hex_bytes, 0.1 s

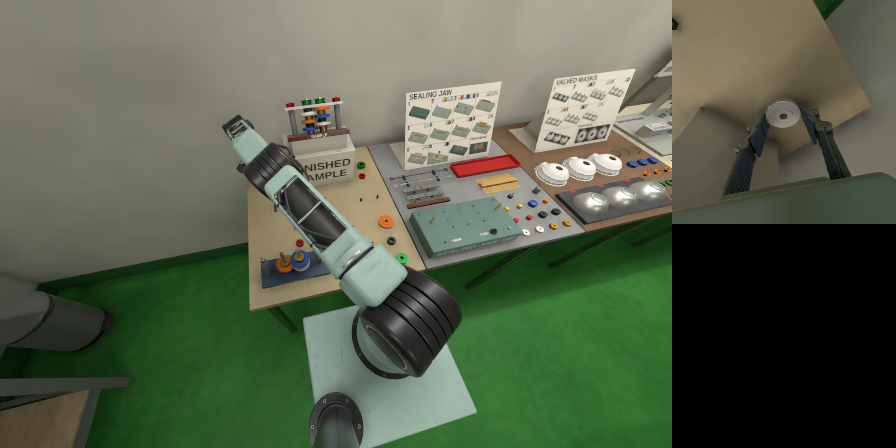R -274 679 721, 11 94 32, -96 1 29, 56. Base. Camera 703, 0 83 56, 100 0 0

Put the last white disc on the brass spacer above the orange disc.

7ED7FB7A7800800800A9D800800800
